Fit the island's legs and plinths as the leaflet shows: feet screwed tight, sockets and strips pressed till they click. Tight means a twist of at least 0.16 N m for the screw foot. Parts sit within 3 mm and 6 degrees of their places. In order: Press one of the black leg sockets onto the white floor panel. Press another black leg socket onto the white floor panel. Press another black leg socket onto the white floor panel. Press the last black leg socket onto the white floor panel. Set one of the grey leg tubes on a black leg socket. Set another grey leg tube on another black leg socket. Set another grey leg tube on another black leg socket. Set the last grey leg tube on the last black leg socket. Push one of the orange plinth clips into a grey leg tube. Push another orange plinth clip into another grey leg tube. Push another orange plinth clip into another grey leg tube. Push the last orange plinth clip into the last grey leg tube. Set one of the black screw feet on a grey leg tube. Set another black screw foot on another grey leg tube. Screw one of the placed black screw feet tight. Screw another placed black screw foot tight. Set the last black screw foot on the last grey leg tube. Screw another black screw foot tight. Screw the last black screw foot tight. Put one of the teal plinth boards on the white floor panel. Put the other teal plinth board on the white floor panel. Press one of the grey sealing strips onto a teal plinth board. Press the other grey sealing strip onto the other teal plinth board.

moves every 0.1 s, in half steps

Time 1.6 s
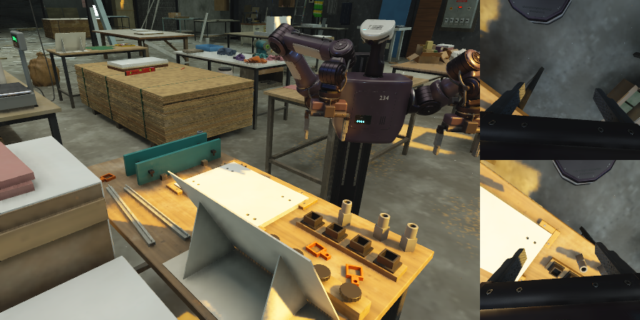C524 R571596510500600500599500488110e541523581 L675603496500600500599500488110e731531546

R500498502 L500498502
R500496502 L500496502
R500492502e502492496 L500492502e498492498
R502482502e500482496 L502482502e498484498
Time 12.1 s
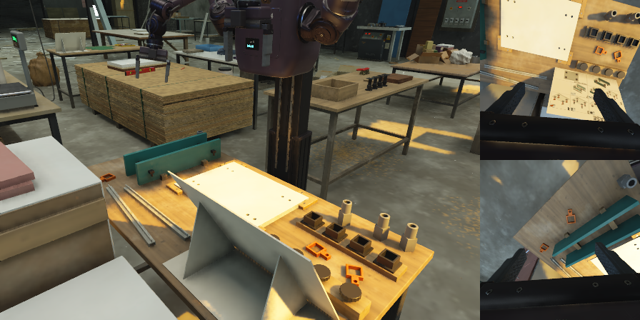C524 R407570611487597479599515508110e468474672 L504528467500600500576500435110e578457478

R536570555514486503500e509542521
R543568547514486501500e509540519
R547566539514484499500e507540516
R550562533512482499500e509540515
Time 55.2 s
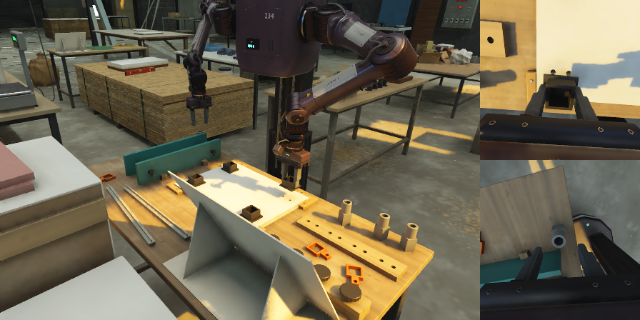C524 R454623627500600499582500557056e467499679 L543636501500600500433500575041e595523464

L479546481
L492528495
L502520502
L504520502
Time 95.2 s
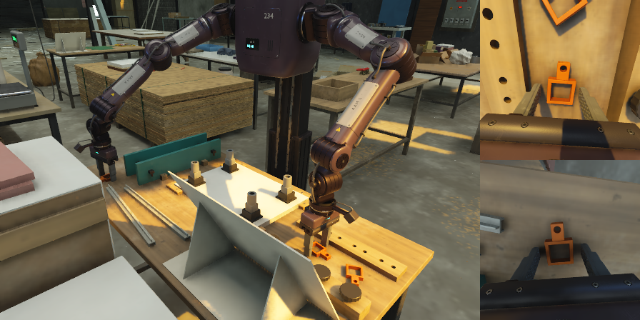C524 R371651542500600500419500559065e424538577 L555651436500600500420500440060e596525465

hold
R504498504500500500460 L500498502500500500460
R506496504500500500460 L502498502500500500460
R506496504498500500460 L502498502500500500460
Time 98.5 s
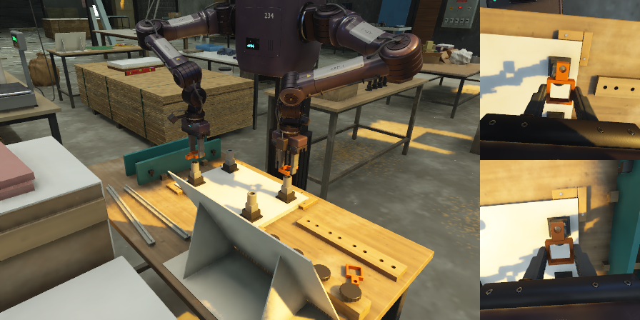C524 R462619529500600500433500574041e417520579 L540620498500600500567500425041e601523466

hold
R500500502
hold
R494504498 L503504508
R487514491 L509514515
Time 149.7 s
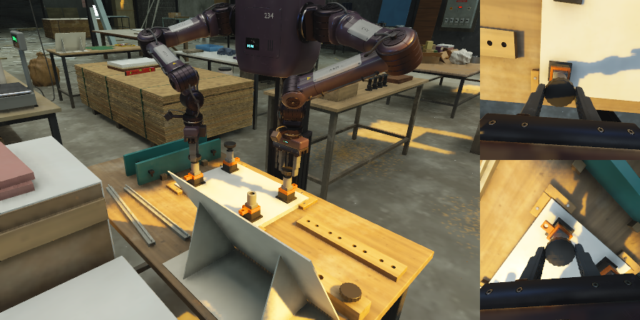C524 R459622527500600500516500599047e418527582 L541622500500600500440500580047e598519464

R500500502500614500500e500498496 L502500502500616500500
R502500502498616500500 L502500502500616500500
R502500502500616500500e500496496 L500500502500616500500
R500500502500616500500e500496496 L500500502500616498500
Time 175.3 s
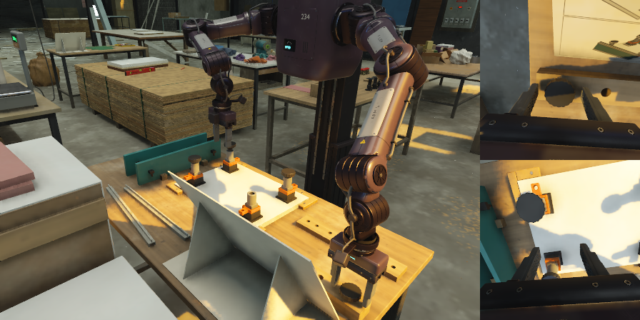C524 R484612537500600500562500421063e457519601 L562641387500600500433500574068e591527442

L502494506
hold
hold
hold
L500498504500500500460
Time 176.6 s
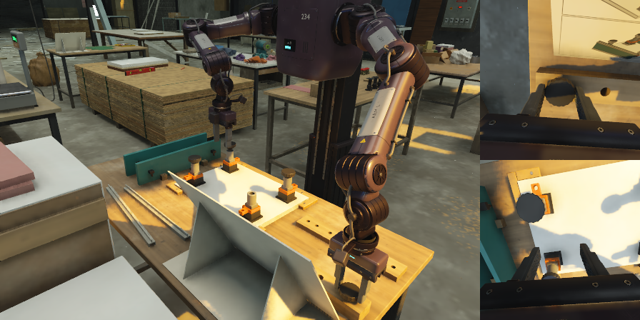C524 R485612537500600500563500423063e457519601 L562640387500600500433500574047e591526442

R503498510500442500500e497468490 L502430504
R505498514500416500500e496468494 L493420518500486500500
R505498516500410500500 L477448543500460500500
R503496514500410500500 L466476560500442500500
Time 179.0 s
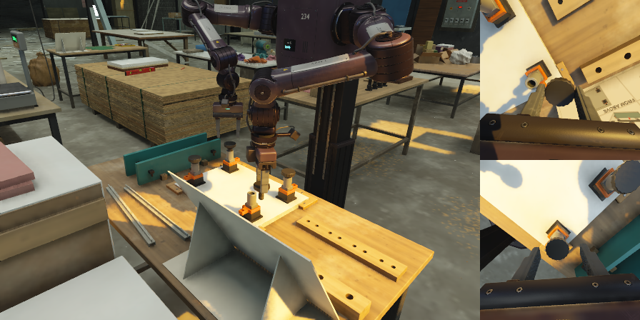C524 R490610552500600500400500491063e456501604 L515613459500600500521500402047e584520441

R505498514500410500500e499500510 L462488562500438500500e439486510
R505498512500410500500e499508514 L466490554500444500500e445490512
R505498514500410500500 L475494542500456500500e457496511
R505498512500414500500 L486496527500474500500
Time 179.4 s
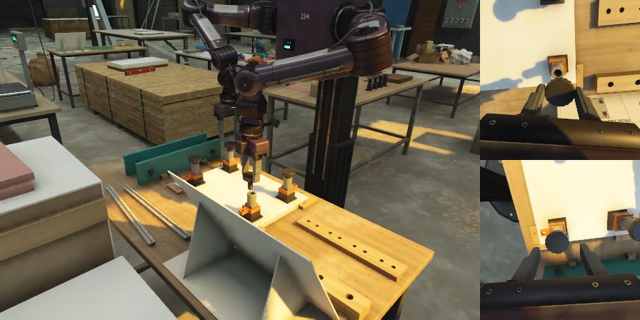C524 R490610555500600500428500430063e456501606 L508611470501600500555499417047e573517443

R505498510500422500500 L495496512500488500500
R506498506500446500500e500502506
R504498502500476500500
hold
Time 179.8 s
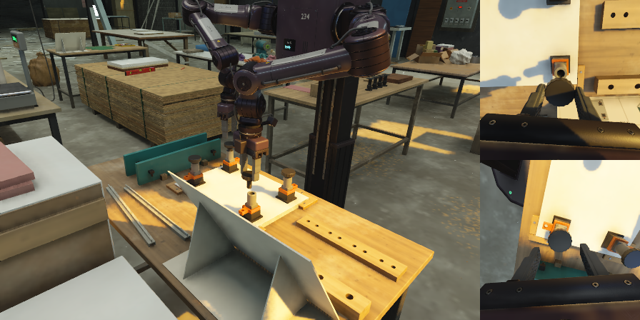C524 R491610556500600500455500411063e456500607 L508611470501600500558499418047e571518444

hold
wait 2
L504500500
L504500498
hold
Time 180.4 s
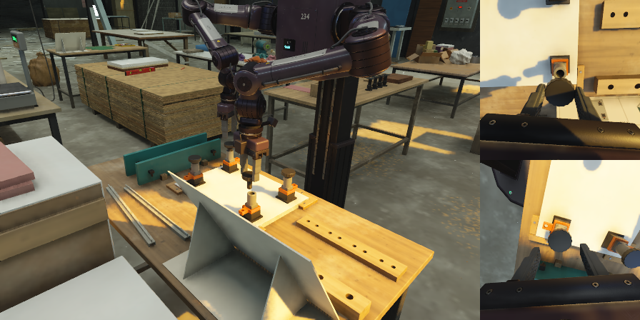C524 R491610556500600500455500411063e456500607 L508611470501600500558499418047e572518443

hold
hold
R502510502500488500500 L510510507
R502522502500476500500 L517520513
R504534500500472500500e499528492 L515526509
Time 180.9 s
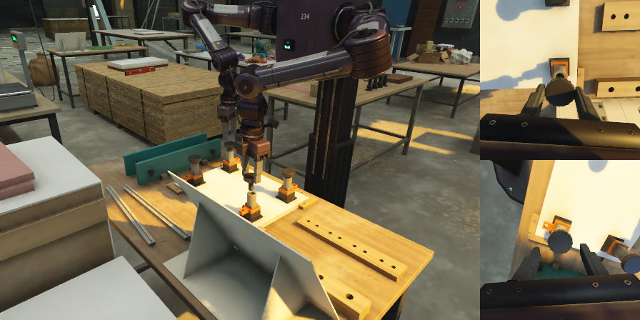C524 R491612556500600500463500407063e456501606 L510614471501600500558499418047e572519443

R504540500500474500500e498542498 L506530504
R502536502500486500500 L502530502
R500526502 L502526502
R502514502 L502516502
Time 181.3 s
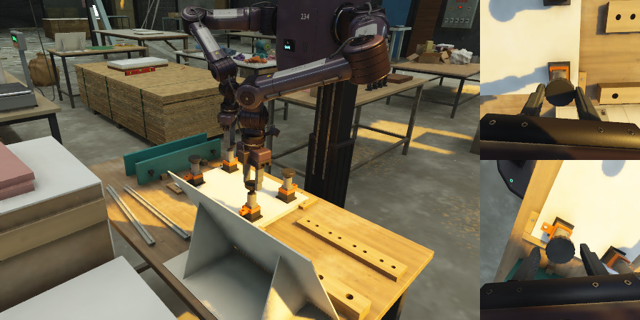C524 R491620556500600500474501403063e456508605 L510620471501600500558499418047e572522444

hold
hold
hold
R500500500500498500479
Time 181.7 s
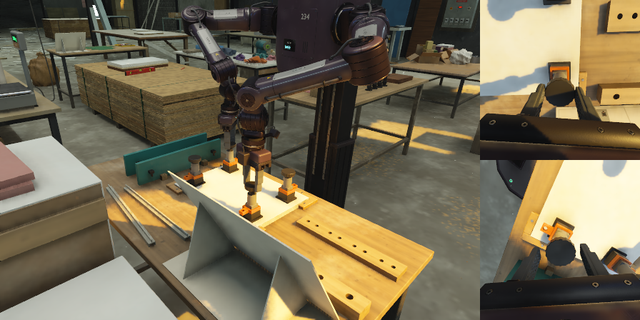C524 R491620556500600500474500403063e456508605 L510621471501600500558500418047e572522444

hold
hold
hold
hold
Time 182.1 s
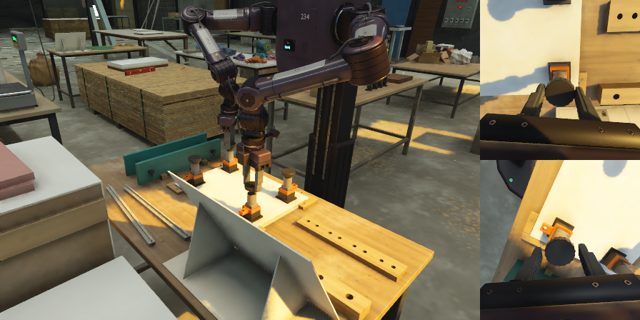C524 R491621555500600500475500403050e456508605 L510621471501600500558500418047e572522444

hold
R502498502
hold
R502498502500510500494 L502500502500508502500
R502498500500550500500 L502500500500550502500
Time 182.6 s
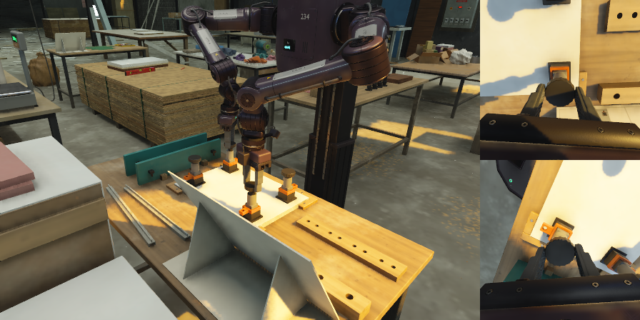C524 R491621555500600500472500404046e456509605 L510621471500600500556500417047e572522444

R504500500500592500500 L502500500500594500500e486482501
R502500502500612500500 L502500500500612500500
R502500502498616500500 L502500500500616500500
R502500500500616500500 L502500502500616500500e482476503
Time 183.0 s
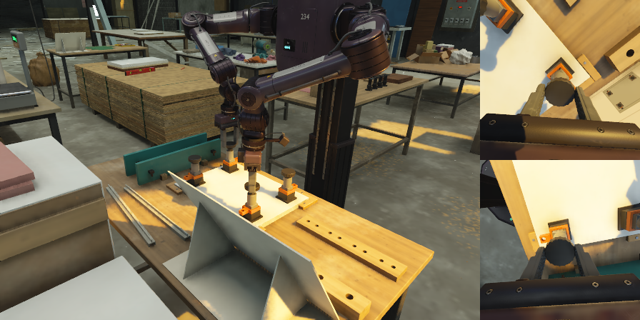C524 R491621556500600500412500452046e456514609 L510621471500600500480500402047e571518444

R502500500500616500500 L502500502500616500500
R502500500500616500500 L502500502500616500500
R502500500500616500500e503518508 L502500502500616500500
R502500500500616500500 L502500502500616500500
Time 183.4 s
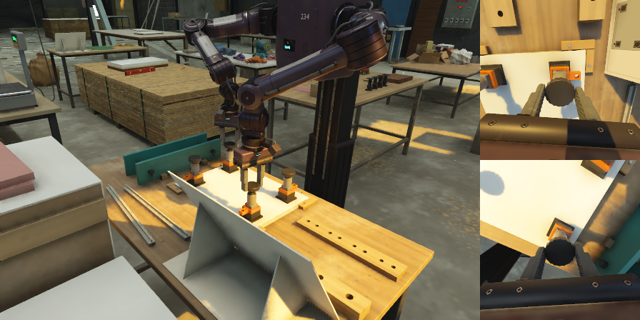C524 R491621555500600500407501538046e457519612 L510621471500600500411500454047e568513444

R502500500500614500500 L502500502500616500500e480476507
R502500500500614500500 L502500502500616500500
R502500502500616500500 L502500502500616500500
R502500502500616500500e504514506 L502500502500614500500e488494505
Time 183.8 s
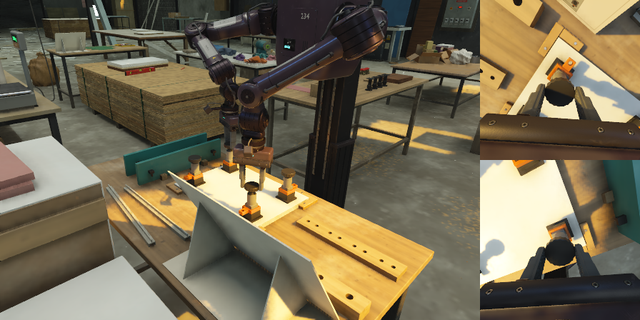C524 R491621555500600500470500595046e458523615 L510621471500600500408500539047e565508445

R502500502500616500500 L502500502500616498500e498504502
R502500500502616500500 L502500502500616498500
R502500500502616500500 L502500502500616500500e496504502
R502500502500616500500 L502500502500616500500
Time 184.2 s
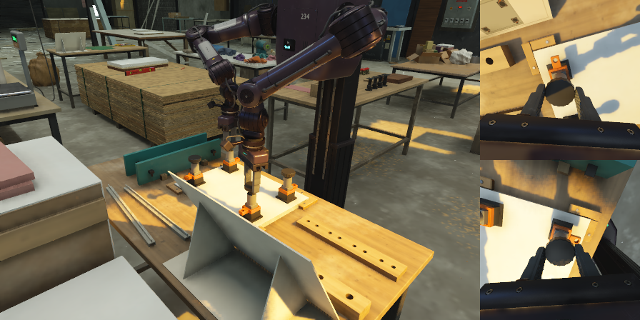C524 R491621555500600500555500583046e459526616 L510621471500600500472500596047e564508446

R502500502500616500500 L504500502500616500500e496502502
R502500502500616498500 L504500502500616500500e500506500
R502500502500616498500e498494498 L502500502500616500500e496504502
R502500502500616500500 L502500502500616498500e498504502
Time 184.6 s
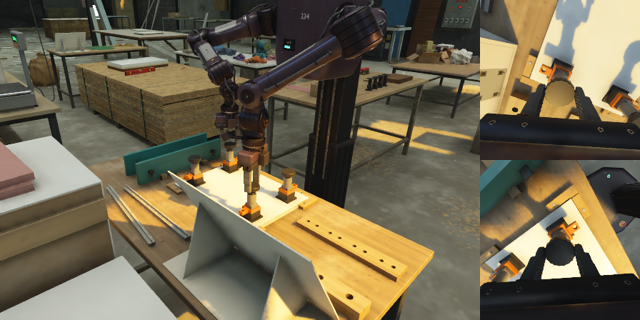C524 R491621555500600500600500510046e460528618 L510621471500600500557500582047e564508445

R502500502500616500500 L502500500500616498500
R502500502500616500500e504512504 L504500500500614500500e498502502
R502500502500612500500 L504500502500612500500
R502500502500596500500 L504500500500602500500
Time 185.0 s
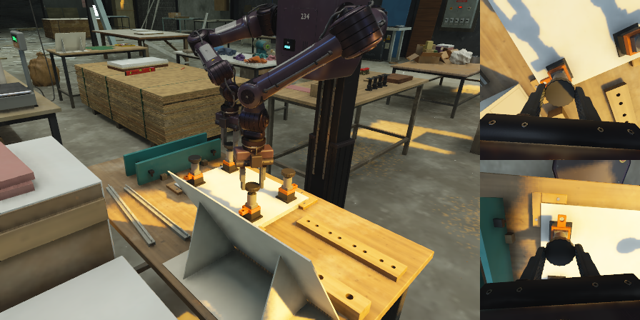C524 R491621555500600500571500430046e461530618 L510621471500600500600500509047e564507446

R502500502500572500500 L502500500500584500500
R502500502500540500500 L502500502500548500500
R502500502500514500500
hold
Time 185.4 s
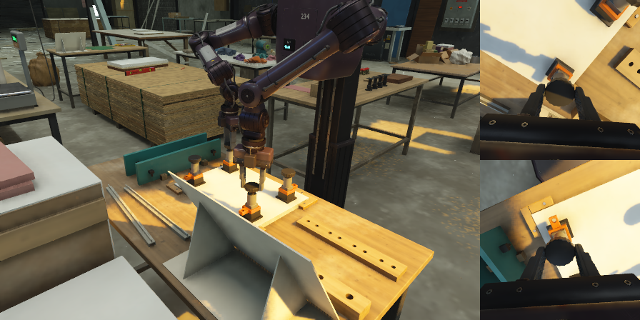C524 R491621556500600500543500410046e461532620 L510621471500600500595500470047e562504446

L502500500500500500500
hold
R502500500500500500514 L502500502500498500514
R502500500500500500510 L502500502500498500509
hold
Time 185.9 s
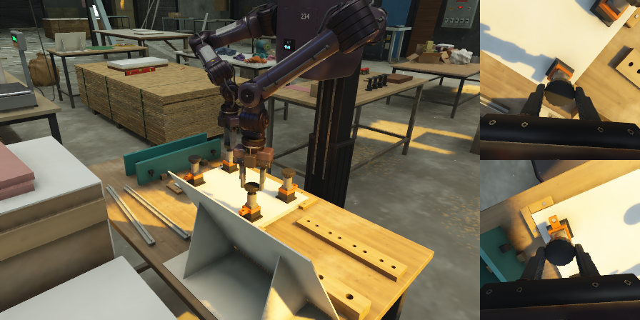C524 R491621556500600500543500410051e461532620 L510622471500600500595500470055e562504446

L502500500500500500500
R502500502500492500500 L502498500500492500500
R502500502500452500500e494488494 L502498500500452500500
R502498500500408500500 L502498502500410500500
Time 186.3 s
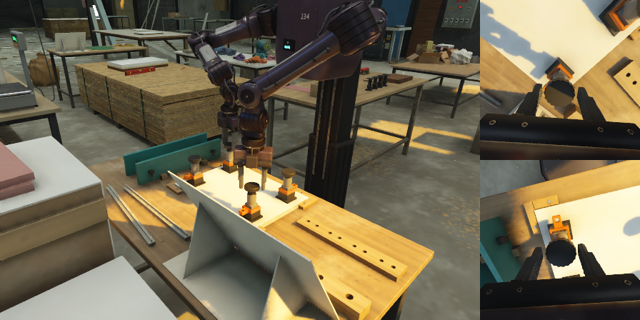C524 R491622556500600500564500423056e461531619 L510622471500600500600500495056e563506446

R502498500500388500500 L502498500500390500500
R502498500500386500500 L502498500500388500500
R502498500500386500500e493482489 L502500500500388500500
R502500502500386500500 L502500500498386500500
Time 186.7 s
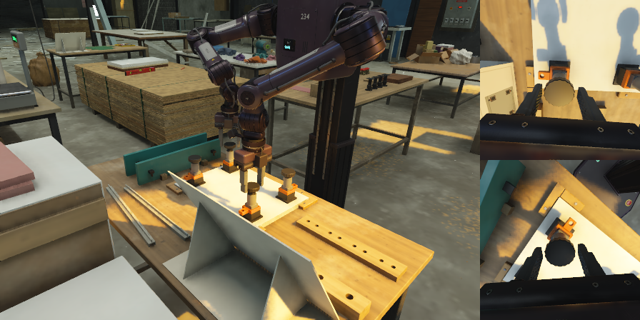C524 R491621555500600500600500500056e460528617 L510622471500600500569500572056e567512445

R502500502500386500500 L502500500498386500500
R502498502500386500500 L502498502500388500500
R502498502500386502500e493480487 L502498502500388502500
R502500500500386502500 L502500500500388502500
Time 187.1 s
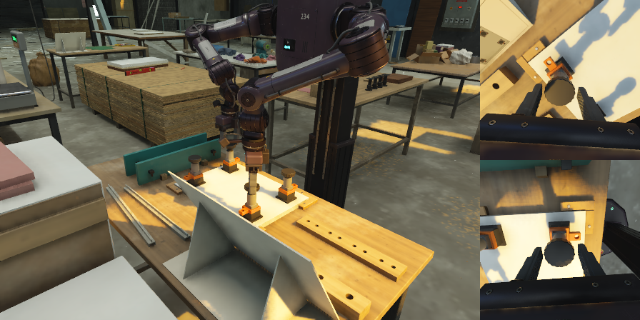C524 R491622556500600500564500577056e459525616 L510621471500600500490500599056e570518444

R502498500500386500500 L502500500500388500500e502518502
R500498500500386500500 L500498502500388500500
R500500502500386500500e495480488 L500498502500388500500
R502500502500386500500 L502500500500386500500
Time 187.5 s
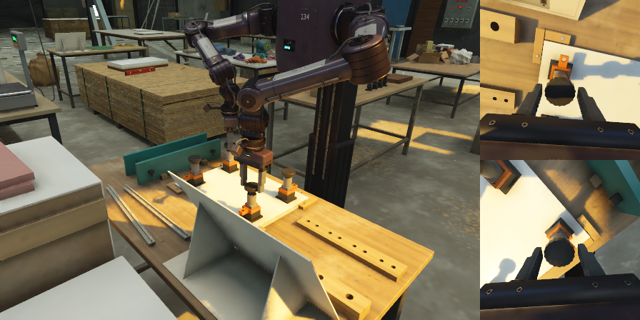C524 R491622556500600500482500598056e457521613 L510622471500600500418500557056e572522444

R502498500500386500500 L502498500500386500500
R502498500500386500500e495478488 L504498502500388500500
R502498502500386500500 L502498502500388500500
R502498502500386500500 L500500502500388500500
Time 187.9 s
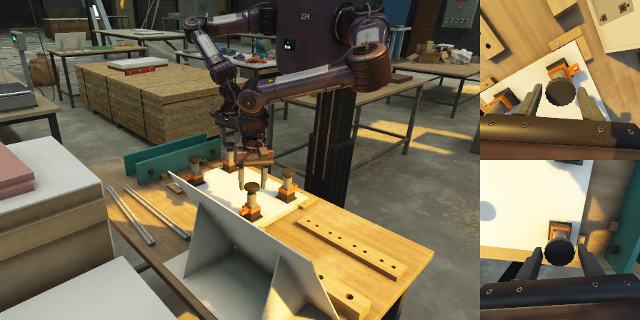C524 R491621556500600500413500549056e457516610 L510621471500600500403500474056e574526445

R502500502500388500500 L502500502500388500500e498512504
R500500500500386500500e497474482 L502498502500386500500e490496501
R502498500500386500500 L502498500500386500500
R502498502500386500500 L500498502500388500500e496502502
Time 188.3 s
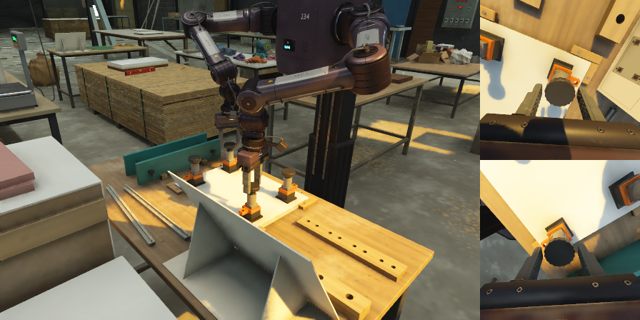C524 R491621555500600500406500465056e456511606 L510622471500600500457500410056e574528445

R502500502500386500500e500496500 L502500502500388500500e492498501
R502498502500386500500 L500498500500388500500
R502500502500386500500e500504502 L502498502500388500500e496502502
R502498500500390500500 L504498500500390500500e496496500
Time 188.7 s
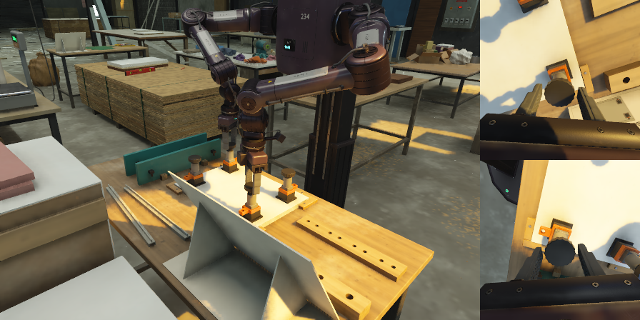C524 R491622555500600500466500406056e456510606 L510622471500600500540500408056e574528445

R502500502500412500500 L502498500500410500500
R502498502500436500500 L502500502500436500500
R502498502500466500500 L502500502500466500500
R500498500500488500500
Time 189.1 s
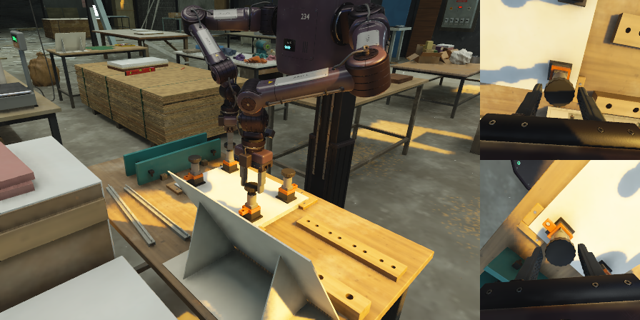C524 R491621555500600500506500400056e456508605 L510622471500600500573500432056e575529445

hold
R502500502
R502500502500502500486 L502498502500500500486
hold
hold
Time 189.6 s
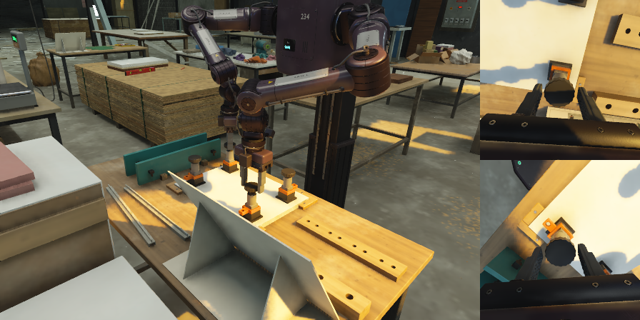C524 R491622556500600500506500400056e456508604 L510622471500600500573500432056e575529445

hold
hold
hold
R502498500500508500494 L502498500500508500500
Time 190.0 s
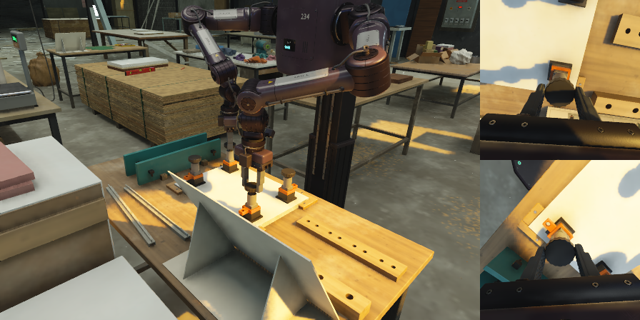C524 R491622556500600500506500400046e456508605 L510622471500600500573500432047e575529445

R502498502500548500500 L502498500500550500493
R502500502500592500500 L502498500500594502504e490482497
R502500502500612500500 L502498502500612502500
R502500502500616500500 L500500502500614500500
